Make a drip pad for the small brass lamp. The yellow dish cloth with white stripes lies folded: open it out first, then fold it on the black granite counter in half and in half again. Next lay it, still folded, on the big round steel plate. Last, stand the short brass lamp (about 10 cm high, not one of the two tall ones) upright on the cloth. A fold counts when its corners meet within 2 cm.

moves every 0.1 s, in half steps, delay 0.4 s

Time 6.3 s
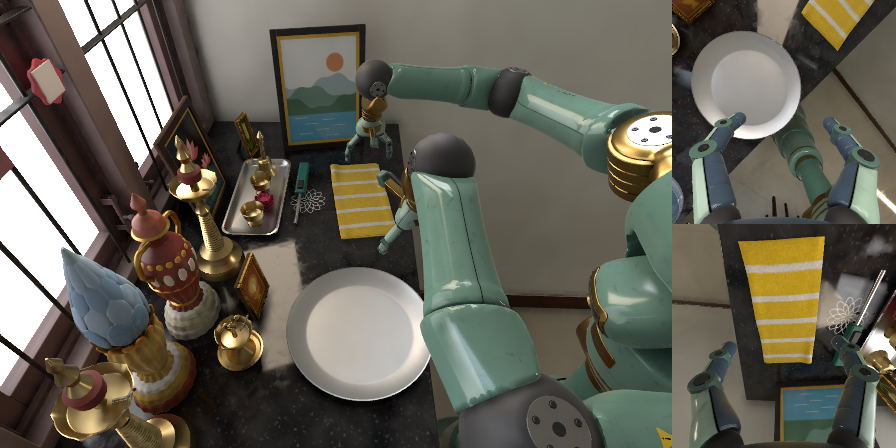C546 R513621415500600507401500489075t500456596i500543597e577586414 L520603344490595531579488560060t500536597i500465597e530571268

R501500497t500503500i500494500 L508504529510536511500i500505500
R501500497t500499500i500501500 L508504529510536511500i500505500
R501500497i500502500 L508504529512536509500i500505500
R501502497t500499500 L508504529512534509500i500505500
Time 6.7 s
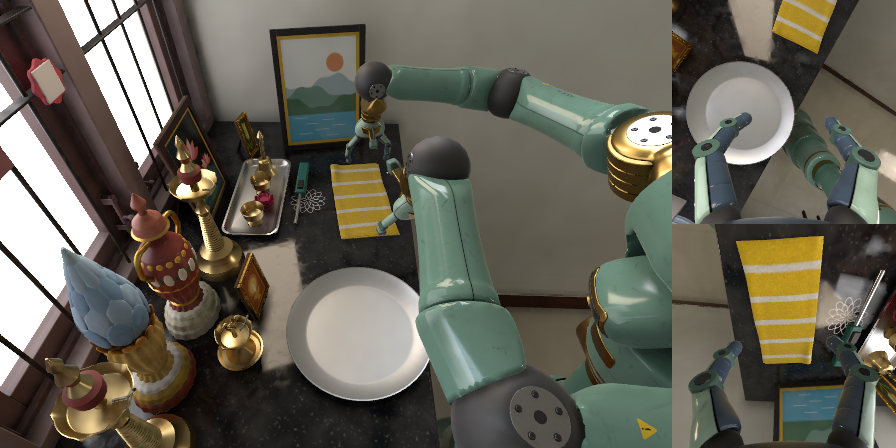C546 R513622415499600507401500489065t500461597i500537597e577586414 L521605351493591541593490537058t500539597i500470597e530574270

L506504523510530509500t500497500i500501500
L506502517506524506500t500490500i500508499
L505500509505514502500t500492500i500503500
L504500501503504501500t500487500
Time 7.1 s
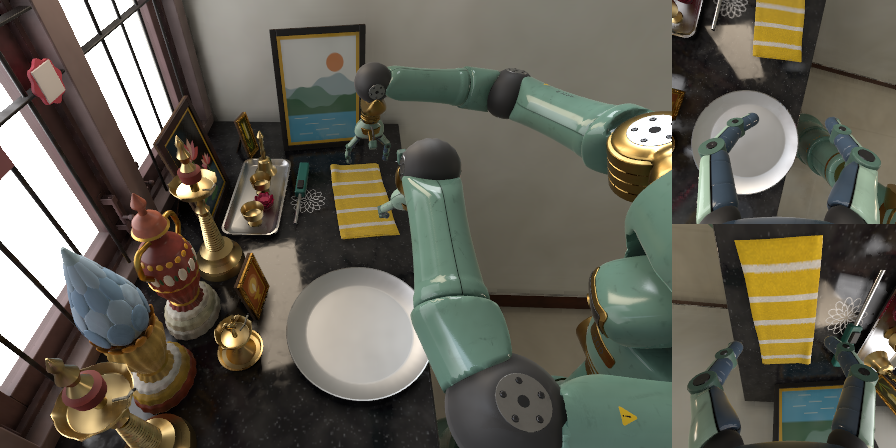C546 R513623415499600507401500489066t500461597i500538597e576586414 L522606358499587549599496510052t500539597i500476597e530578274

Lt500499500i500502500
R501498497 L501498497t500496500i500509498
Lt500495500i500499500
Lt500495499
